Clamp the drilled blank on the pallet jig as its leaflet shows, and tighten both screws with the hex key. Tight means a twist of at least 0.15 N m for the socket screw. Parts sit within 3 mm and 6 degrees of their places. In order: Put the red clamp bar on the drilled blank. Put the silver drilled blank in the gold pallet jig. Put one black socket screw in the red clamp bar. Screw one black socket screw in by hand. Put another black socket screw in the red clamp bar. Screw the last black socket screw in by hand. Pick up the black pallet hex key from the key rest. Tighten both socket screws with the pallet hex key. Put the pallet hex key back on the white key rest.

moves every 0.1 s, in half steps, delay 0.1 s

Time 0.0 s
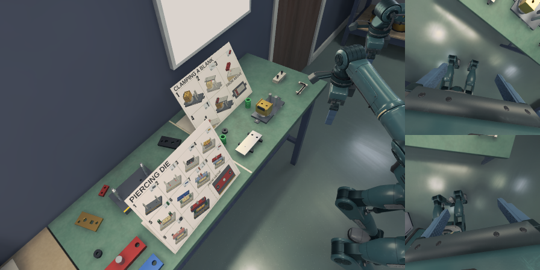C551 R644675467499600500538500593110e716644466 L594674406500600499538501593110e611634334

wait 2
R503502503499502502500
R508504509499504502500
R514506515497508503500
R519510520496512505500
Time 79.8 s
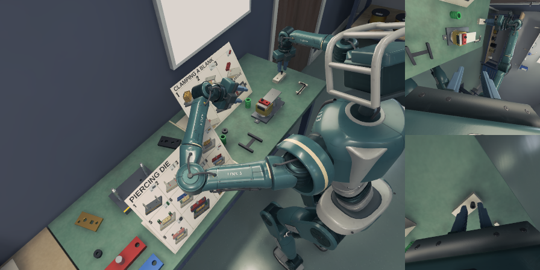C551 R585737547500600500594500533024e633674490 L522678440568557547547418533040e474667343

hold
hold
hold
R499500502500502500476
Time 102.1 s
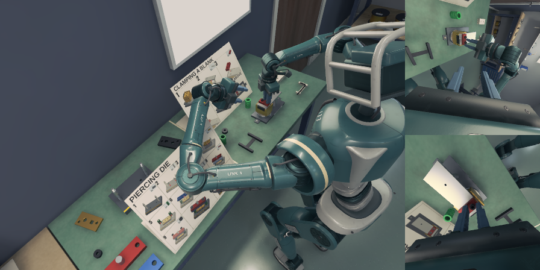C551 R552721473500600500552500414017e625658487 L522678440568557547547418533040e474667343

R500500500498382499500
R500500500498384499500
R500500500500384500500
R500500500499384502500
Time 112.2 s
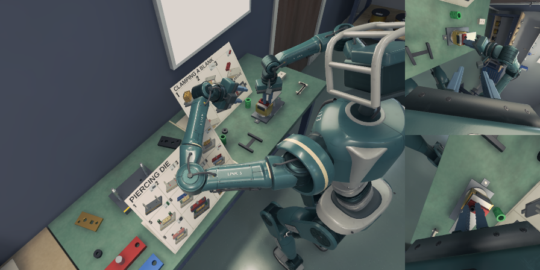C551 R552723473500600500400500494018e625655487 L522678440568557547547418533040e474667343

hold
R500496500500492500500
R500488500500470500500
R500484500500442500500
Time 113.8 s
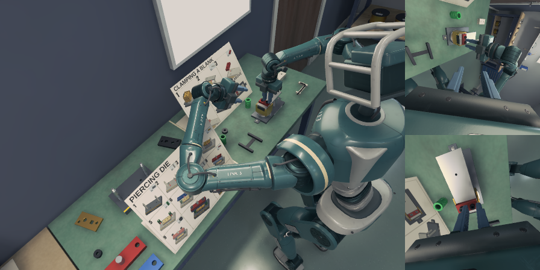C551 R552720474500600500584500446018e626661488 L522678440568557547547418533040e474667343

R498500499498382499500e500500500
R500504500498382499500
R500510500500382500500
R501516498500392500500
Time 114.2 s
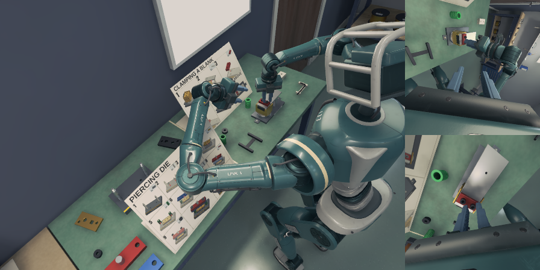C551 R552722473500600500596500528018e625662488 L522678440568557547547418533040e474667343

R500510500498414499500
R500504500498442499494
R500500500500470500500
hold
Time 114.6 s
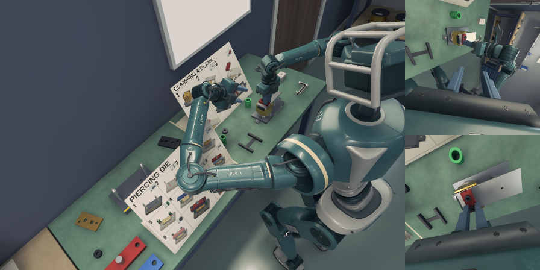C551 R552723474500600500574500567012e625663488 L522678440568557547547418533040e474667343

hold
R500500500500518500500
R500500500500562500500
R500500500500600500500
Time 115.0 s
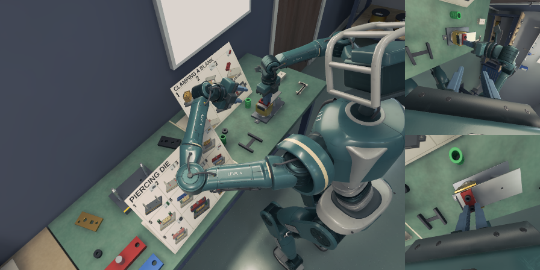C551 R552723474500600500585500553012e625663488 L522678440568557547547418533040e474667343

R500500500502614501500e500492500
R500500500502618501500
R500500500502618501500
R500500500500618500500e502488499
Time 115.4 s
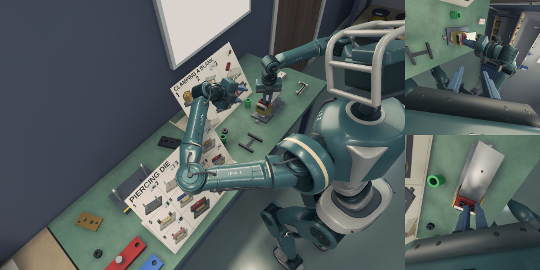C551 R552723473500600500596500472012e625662488 L522678440568557547547418533040e474666343

R500500500500618500500
R500500500502618501500
R500498500502618501500
R500498500502616501500
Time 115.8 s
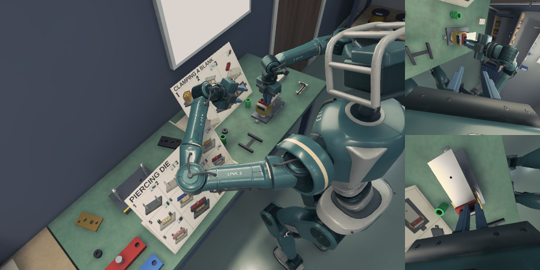C551 R552723473500600500543500410012e625660488 L522678440568557547547418533040e474667343

R500498500500618500500
R500498500500618500500
R500498500502618501500
R500498500502618499500e497484497
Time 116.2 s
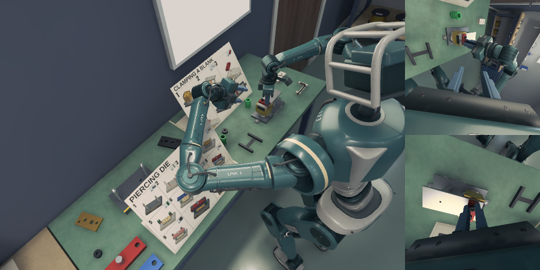C551 R552723473500600500460500408012e625659487 L522678440568557547547418533040e474667343

R500498500502618499500
R500498500500618500500
R500500500502616501500
R500500500502602501500
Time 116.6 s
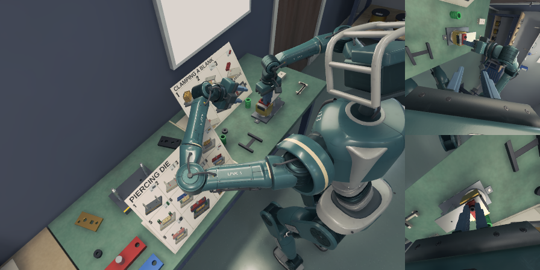C551 R552723473500600500405500469013e625657487 L522678440568557547547418533040e474667343

R500500500500556500500
hold
R500500500500502500500
hold
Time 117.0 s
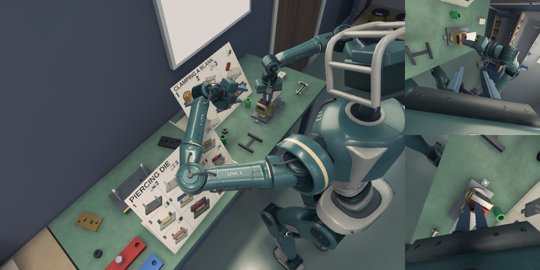C551 R552723473500600500400500494012e625657487 L522678440568557547547418533040e474667343

hold
R500500500500500500505
hold
hold
hold
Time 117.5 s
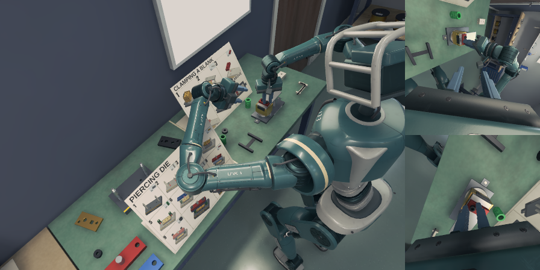C551 R552723473500600500400500494017e625656487 L522678440568557547547418533040e474667343

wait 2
R500478500
R501458502500496500503
R512450510500482500500
R524460517500464500506
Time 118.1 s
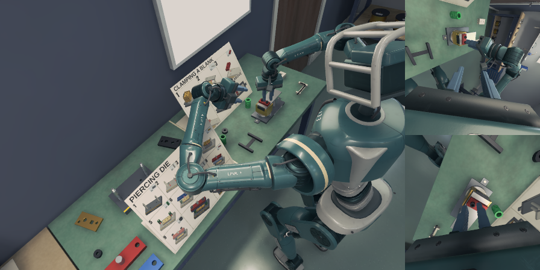C551 R554715475500600500401500485025e627654487 L522678440568557547547418533040e474667343

R540484528498444499500
R550508535498428499507
R559522542500416500500e559514511
R562526545500408500507
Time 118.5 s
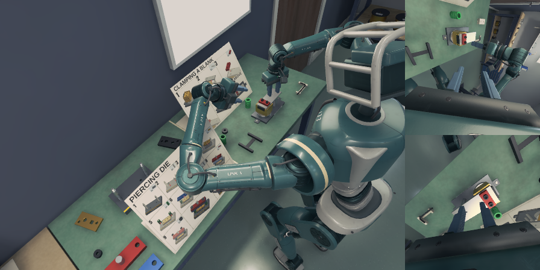C551 R564716482500600500422500437037e637655489 L522678440568557547547418533040e474667343

R566526546500404500500
R566528544498402499507
R566526546498402499500
R564526546500404500506
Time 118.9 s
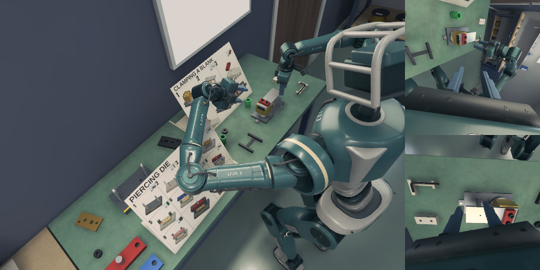C551 R576721491500600500473500404047e651660490 L522678440568557547547418533040e474667343

R566526546500404500500e558512494
R564526544500406500506
R559524540500412500500
R552522536500422500503
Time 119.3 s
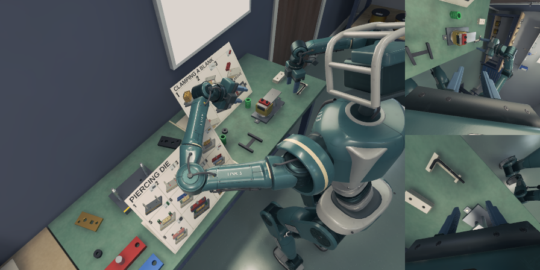C551 R591727501500600500545500410062e664663488 L522678440568557547547418533040e474667343

R543518531500434500500
R536514525500446500500
R526510518501462498500
R517506513501474498500
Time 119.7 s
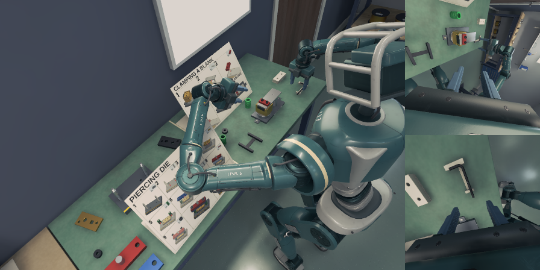C551 R598730505500600500571500430062e670665487 L522678440568557547547418533040e474667343

R508504507498486499500
R503502503
R500500500500500500500
hold
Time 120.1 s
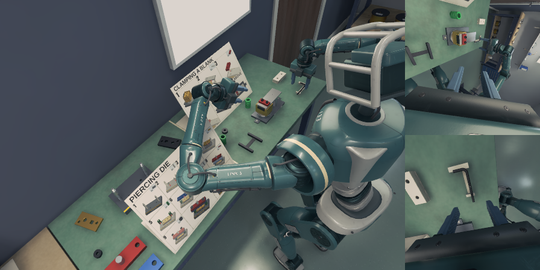C551 R599730506500600500575500434062e670666487 L522678440568557547547418533040e474667343

R502502501500500500485
R508512509
R516524517500502500469
R521534521500504500500
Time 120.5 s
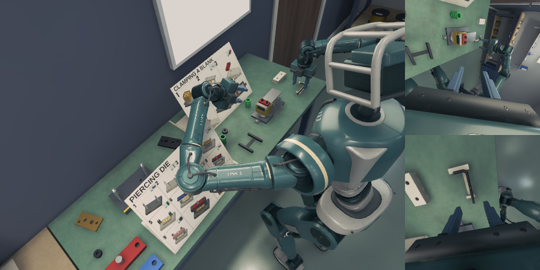C551 R600733508500600500575500434041e671667486 L522678440568557547547418533040e474667343

R523536521500504500478
R520538518
R511536514
R504534507
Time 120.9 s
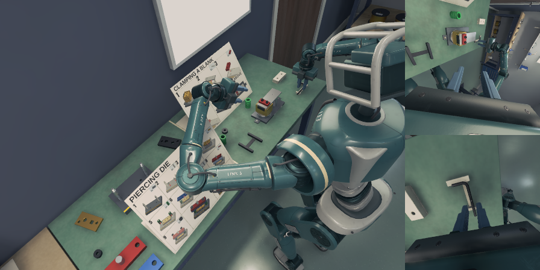C551 R604741512500600500574500433019e673670486 L522678440568557547547418533040e474667343

R501530502e495502503
R502518501
R500504500502502501500
hold
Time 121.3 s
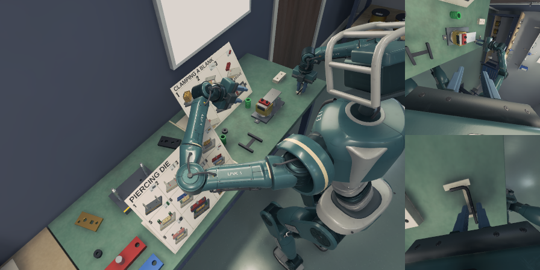C551 R604745512500600500573500432019e672670486 L522678440568557547547418533040e474667343

R500500500
R500500500500500500481
hold
hold
hold
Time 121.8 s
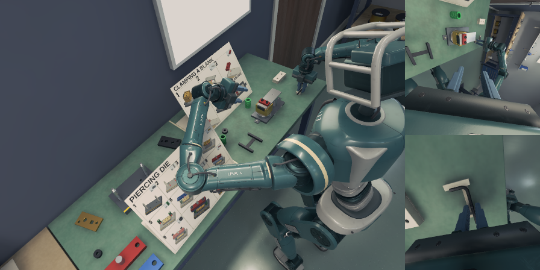C551 R604745512500600500573500432006e672670486 L522678440568557547547418533040e474667343

hold
hold
R500496500
R500478500
R498456499501504498500
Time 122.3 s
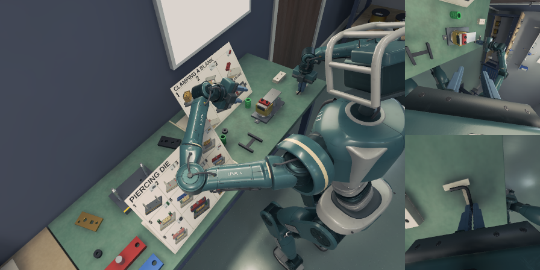C551 R604742512500600500573500432005e672669486 L522678440568557547547418533040e474667343

R490438491501518496500
R480432482500538492500
R470440473500558487500
R464454467501572484500
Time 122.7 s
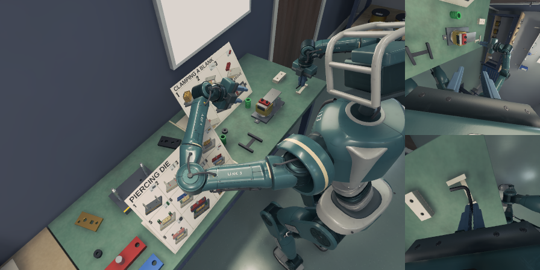C551 R601730508505600500554497416005e669665487 L522678440568557547547418533040e474667343

R460458459501586482500
R455456456501592482500e436470511
R453454453501596482500
R452454451500598479500
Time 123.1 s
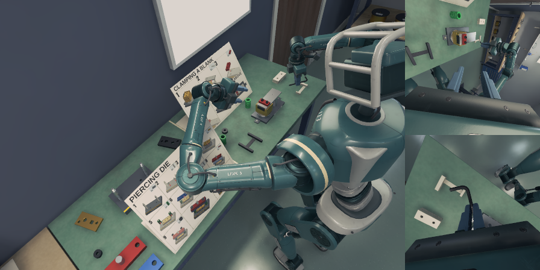C551 R590720498517598491483494402005e656660489 L522678440568557547547418533040e474667343

R452456451500598479500
R449454452499598481500
R449454452496596484500
R446454449491596489500e470476495
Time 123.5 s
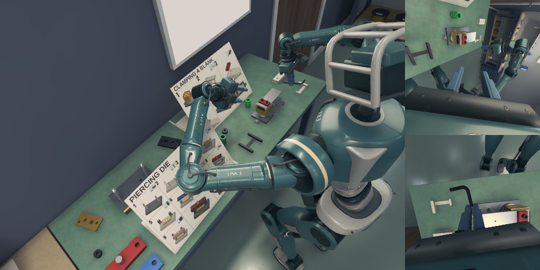C551 R581711489519596478429498430005e645656489 L522678440568557547547418533040e474667343

R442454448485596494500
R440454449484598499500
R439454451480598503500
R439452453480598503500
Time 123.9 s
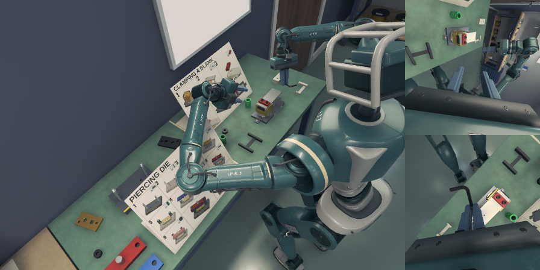C551 R569702478498591460400494492005e644652489 L522678440568557547547418533040e474667343

R438454455480596503500
R439456457482594503500
R444458463482588503500e526468491
R449462467484580504500 L501498502500500500493
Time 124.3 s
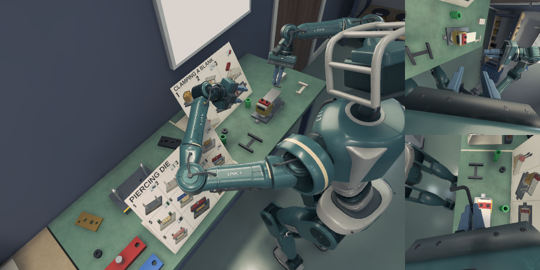C551 R556692469467585459418496557005e649647488 L522678440568557547547418533040e474667343

R447474466487564502500 L511494518
R444488463491546502500 L522490538500500500492
R449500467496526501500 L526486545
R460508474 L524488540
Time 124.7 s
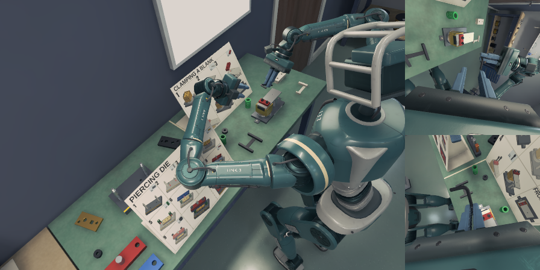C551 R545689462453582467442500582005e646641486 L526676446568557546547418533028e473666350

R477506485 L514492523
R493502496500500500500
L500498500
hold
R500500500 L502502501
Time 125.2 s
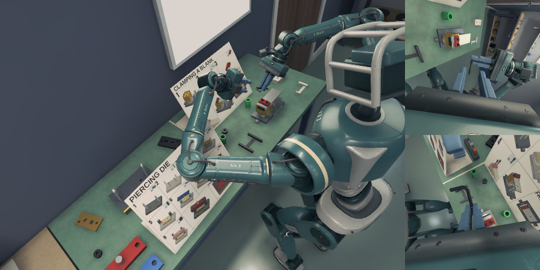C551 R542690460453582468443500582005e643641485 L528675449568557546547418533028e474665353

L512512508
L525522514
L536532521502500501500
L539536522502500501496
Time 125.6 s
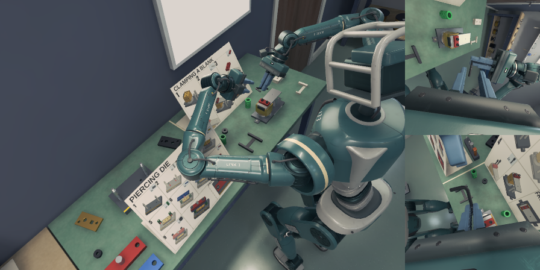C551 R542690460453582468443500582005e643641485 L532679452568557547547418532028e474666356

L538534521
L533526522501498498496
L528522519e504500522
L523520515500500500500e503496518
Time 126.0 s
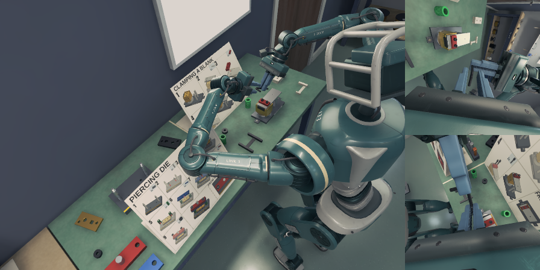C551 R542690460453582468443500582005e643641485 L540685457568556547546417532022e475668361

L514512510
hold
hold
L498500499500500500478
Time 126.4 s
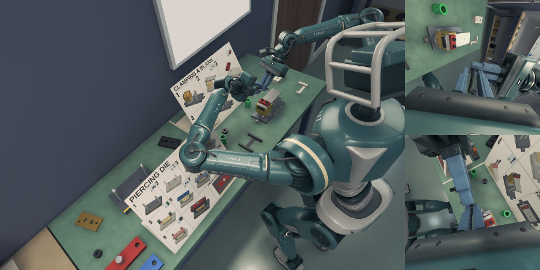C551 R542690460453582468443500582005e643641485 L541686457568557547547418532022e475667363

hold
hold
hold
hold
hold
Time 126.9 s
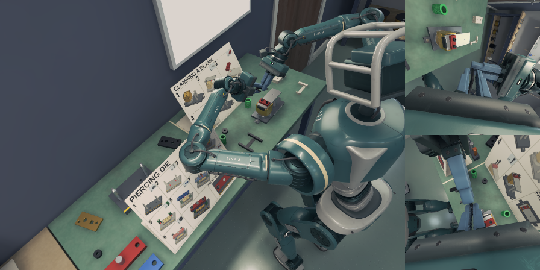C551 R542690460453582468443500582005e643641485 L541686457568557547547418532006e475667363

hold
hold
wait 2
R500500500500500500520
hold
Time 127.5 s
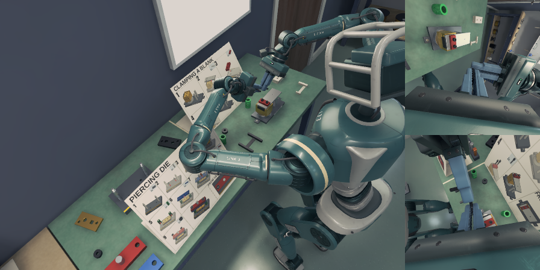C551 R542690460453582468443500582006e643641485 L541686457568557547547418532005e475668363

hold
hold
hold
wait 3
R510482507
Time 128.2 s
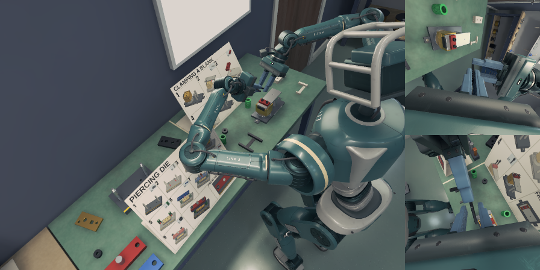C551 R542690460453582468443500582025e643641485 L541686458568557547547418532005e475667363

R524462517 L500500500500498500500
R547448530 L501500502498490499500
R567452540 L500500506494480500500
R585466550 L501502511489466501500
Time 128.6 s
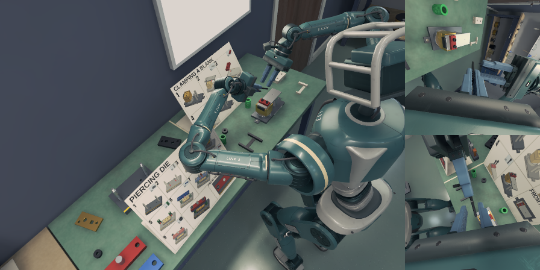C551 R549682465453582468443500582025e652640485 L541687458565557550545418535005e475666362

R595484555 L502504513485456500500
R595496555 L502508515484446499500e510432503
R591498552 L502508515481438501500
R586496548 L500506515479432500500
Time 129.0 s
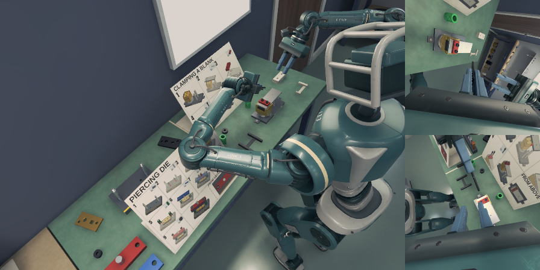C551 R568679476452582468443499582025e670646483 L541688461546564562530423557005e477653363

R580496546 L500508515477430500500
R576496545 L498510514477428500500e532452561
R580498546 L498510514477420500500e544454577
R580496546 L499510512475412499500e562446589
